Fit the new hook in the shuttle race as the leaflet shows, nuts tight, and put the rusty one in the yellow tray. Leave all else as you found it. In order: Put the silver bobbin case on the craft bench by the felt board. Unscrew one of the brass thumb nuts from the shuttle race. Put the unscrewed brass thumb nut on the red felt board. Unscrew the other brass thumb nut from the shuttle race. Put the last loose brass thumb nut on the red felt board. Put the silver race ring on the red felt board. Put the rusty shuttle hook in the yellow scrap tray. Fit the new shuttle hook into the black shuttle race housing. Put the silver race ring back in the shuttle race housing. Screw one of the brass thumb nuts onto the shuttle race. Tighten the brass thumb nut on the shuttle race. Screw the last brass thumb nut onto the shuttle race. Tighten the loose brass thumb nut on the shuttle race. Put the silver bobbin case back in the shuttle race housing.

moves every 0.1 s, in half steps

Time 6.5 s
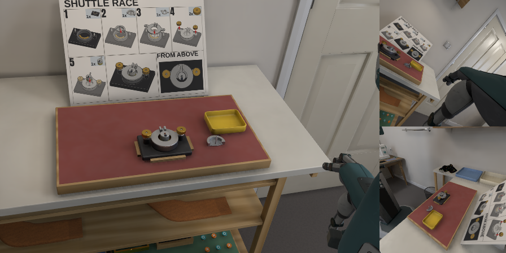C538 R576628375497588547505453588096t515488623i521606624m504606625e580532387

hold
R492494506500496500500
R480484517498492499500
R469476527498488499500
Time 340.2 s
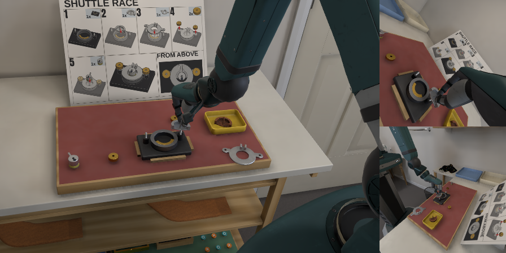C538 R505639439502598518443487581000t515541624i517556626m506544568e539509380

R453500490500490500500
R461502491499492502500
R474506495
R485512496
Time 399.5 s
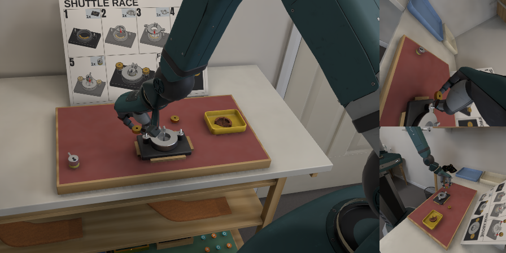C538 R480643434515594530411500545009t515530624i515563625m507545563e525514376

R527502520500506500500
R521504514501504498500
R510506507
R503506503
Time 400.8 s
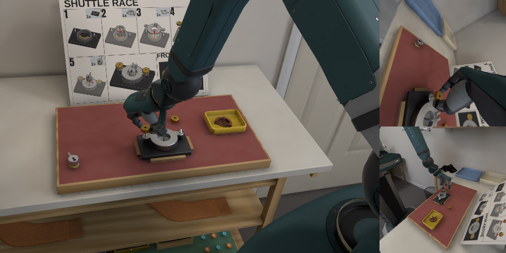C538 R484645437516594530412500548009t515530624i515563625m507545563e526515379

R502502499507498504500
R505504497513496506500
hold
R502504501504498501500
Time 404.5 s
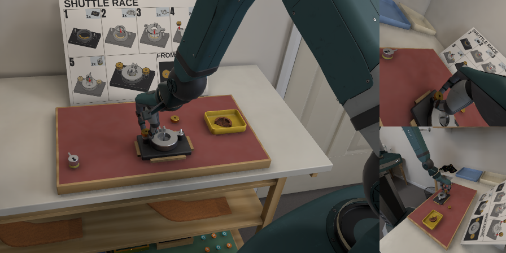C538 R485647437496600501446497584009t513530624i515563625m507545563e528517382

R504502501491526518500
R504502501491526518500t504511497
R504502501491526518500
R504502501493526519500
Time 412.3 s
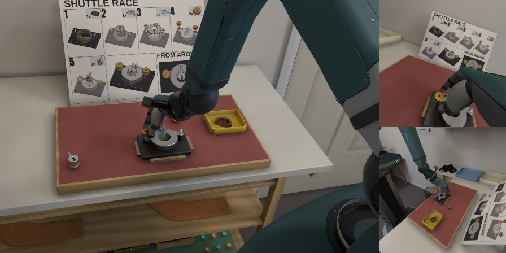C538 R485648437461592497491500600012t514528624i516564626m506545563e529519384

R500500500500500500500t501493500i500509500m500501503
Ri500507500m500498507
Rt501497500i499504500m500498507
Rm500499507
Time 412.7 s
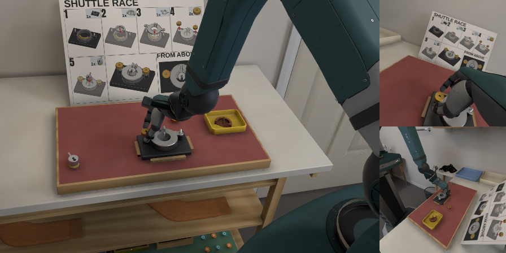C538 R485648437461592496491500600021t515522624i516572626m506543569e529519384

Rm500500505
R500500500501498498500m500500504
R498498501501488488500
R496498501505474476500
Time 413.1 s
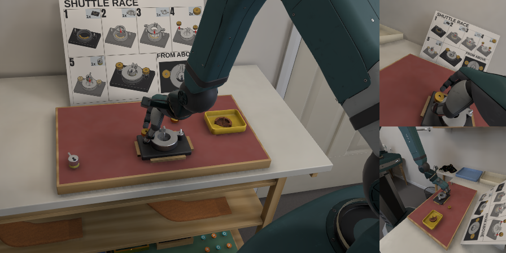C538 R485648437466594495485500599022t515521624i515572626m506543574e529519384

R494498500508460467500
R492498500512450460500
R492498500516444459500
R492498498519442462500
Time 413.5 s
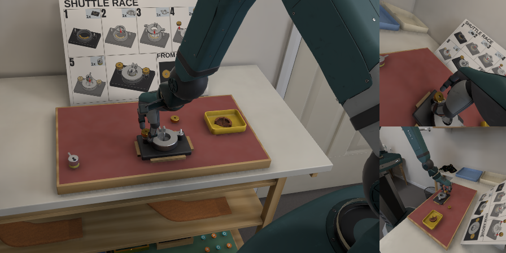C538 R484648437490599496456499590022t515521624i515572626m506543574e528518382

R493498496523442465500
R493498494526442468500
R496500493529444471500
R496502493533444474500
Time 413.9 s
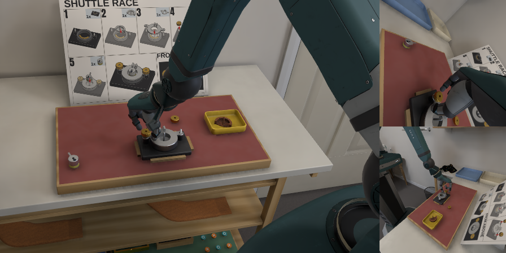C538 R484648437513597518420500560022t515521624i515572626m506543574e526517381

R498502493533452478500
R500502494530462484500
R499502496520476489500
hold
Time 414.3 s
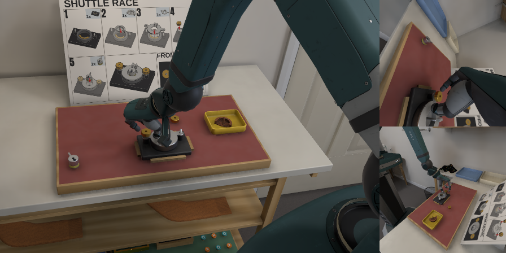C538 R484648437517591539408500540022t515521624i515572626m506543574e525518380

hold
hold
Rt500505500i500494500
hold
Ri500494500
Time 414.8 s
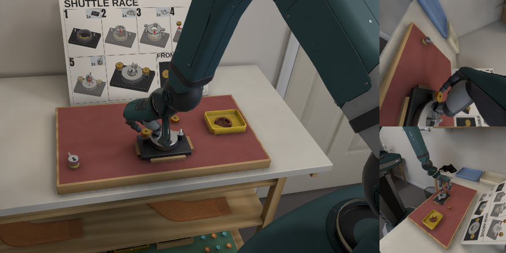C538 R484648437517591539408500540016t515525624i515568626m506543574e525518380

Rt500504500i500494500
Rt500504500i500494500
Ri500494500
Rt500501500i500498499
Rt500505499i501492498
Rt501511497i502487496m500500497
Rt501516495i503482494
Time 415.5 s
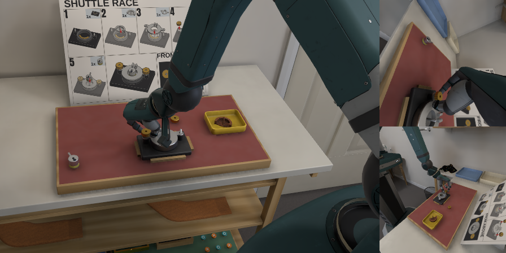C538 R484648437517591539408500540010t516528624i515563626m506543574e525518380

R502500501496504501500m500500497
R502498501490512505500m500500497
R501498502483522510500t501515496i503482494m500500497
R501498504478530512500m500500497
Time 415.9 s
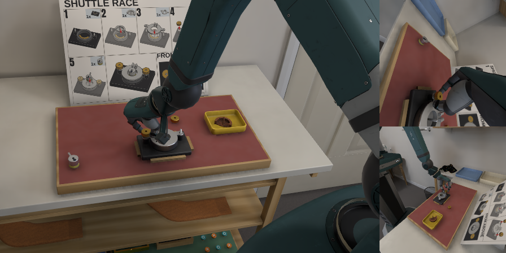C538 R484648437516594531412499547009t515529624i516562626m507544569e525518380

R503498505475534516500m500500497
R503498505477536516500
R503498503478536519500t503516495m500500497
R505498504480536519500
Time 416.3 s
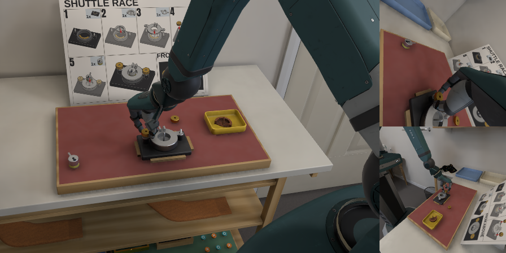C538 R484648437510599512426500567009t513529624i517562626m507544566e527517381

R505498504482538520500t505516495i502483494m500500497
R503498503484536520500
R504500501486536521500
R504500501488536521500m500501499
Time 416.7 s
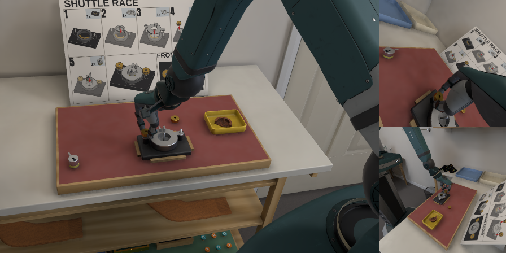C538 R484648437497600499446500584009t514529624i517562626m507544564e528517382

R506500502487536523500
R506500502489536524500
R504500499490536526500
R504500499492536529500
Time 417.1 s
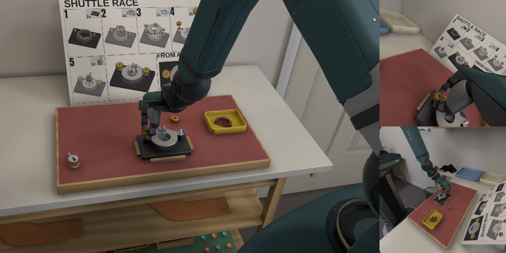C538 R485648437480598494469500595009t514529624i517562626m507545563e529518383

R504502499494534527500
R504502499497528526500
R502500499499520518500t506516496
R501500498499510510500
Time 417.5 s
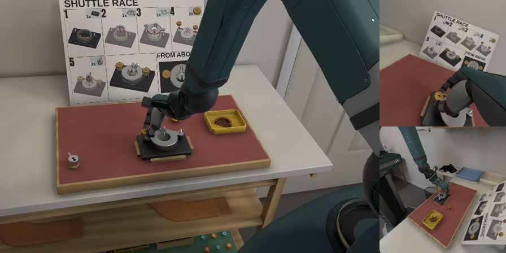C538 R485648437462592496489500599009t514529624i517562626m507545563e529519384

hold
hold
hold
hold
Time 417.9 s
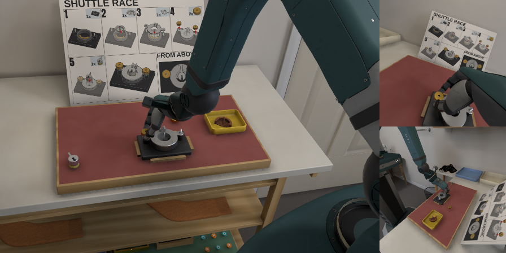C538 R485648437461592496491500600009t515529624i517562626m507545563e529519384

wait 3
R498496499
R498494499
R498494499
R498492499
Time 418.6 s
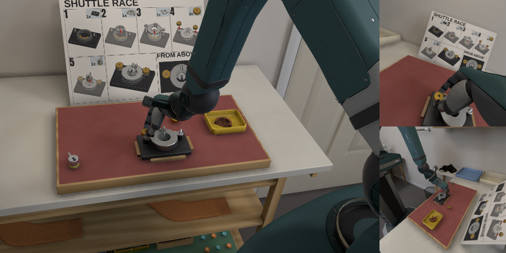C538 R485648437461592496491500600009t515529624i517562626m507545563e529519384

hold
hold
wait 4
Rt506516495
hold
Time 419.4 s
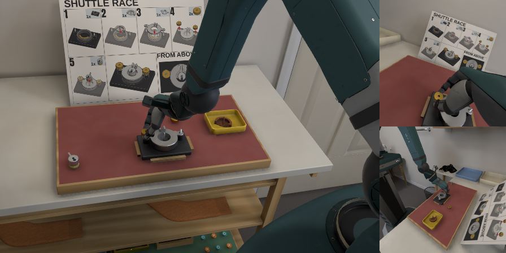C538 R485648437461592496491500600009t516529624i517562626m507545563e529518384

R498494499501496496500t503509498i500490497
R499494496505488491500t500501500i500499500
R500496492506482487500t499498500i500502500
R503496490506480485500t499496500i501503500
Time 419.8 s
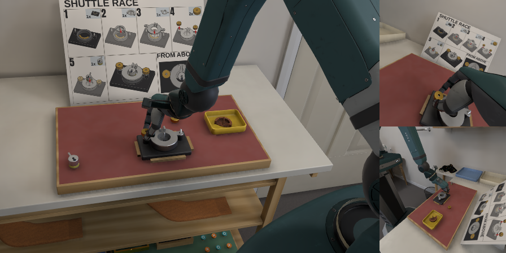C538 R485647436467594496483498598012t516529624i516567627m507545563e529518383

R503498490507480483500t499490500i501508499m500500502
R502500492507480483500t500480500i501519498m500499506
R502500492504480485500t500471500i501533497m500498507
R502498494504480485500t500477500i500528498m500499507
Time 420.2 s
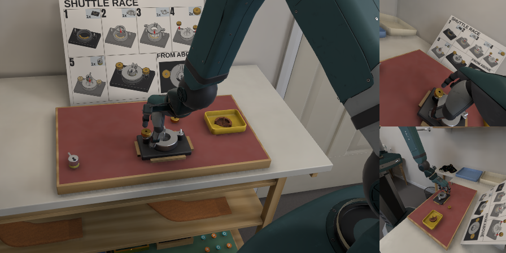C538 R487647435479598496469497595048t515506625i517593625m507543569e529517382

R504498495504480485500i499512499m500500506
R504498495506480485500i499499500
R504500493506480485500i499496501
R502500492504480485500
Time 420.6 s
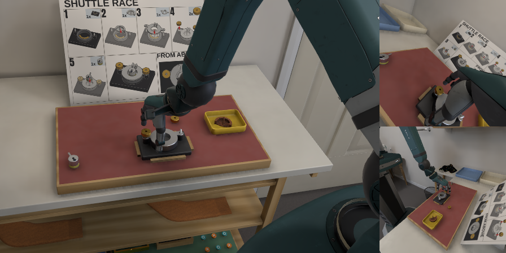C538 R488647433490599498455498589058t515497625i516597625m507543574e529516381

R502500494504478485500
R502500494504478485500
R504500495503482488500i500499500
R502498499502492494500
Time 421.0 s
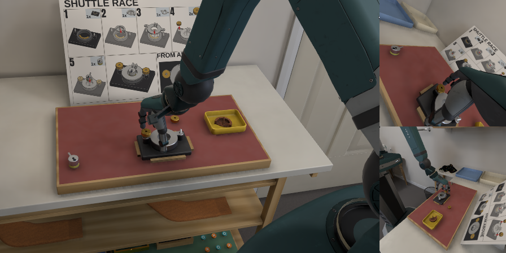C538 R489647433499600500444500583058t515497625i515597625m507543574e529515380

R500500500501498498500
R500500500
hold
R503500497
R505500491
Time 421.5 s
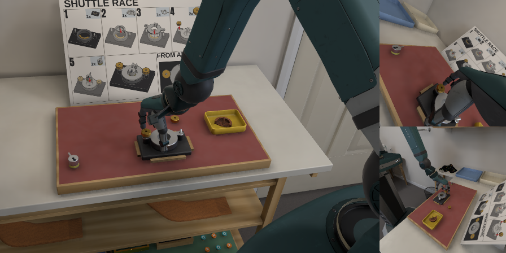C538 R489647432500600500444500583058t515497625i515596625m507543574e529515380

R507500490
R509500492
R509500496
R511500499500502500500
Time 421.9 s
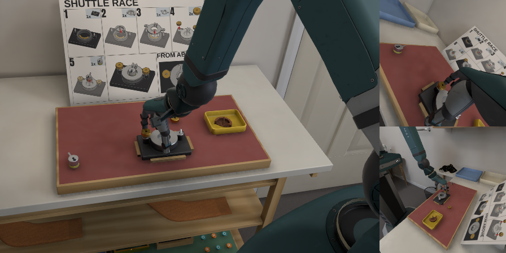C538 R490648431500600500444500583058t515497625i515597625m507543574e530514380

R511500499
R509500496
R508500494
R508500494
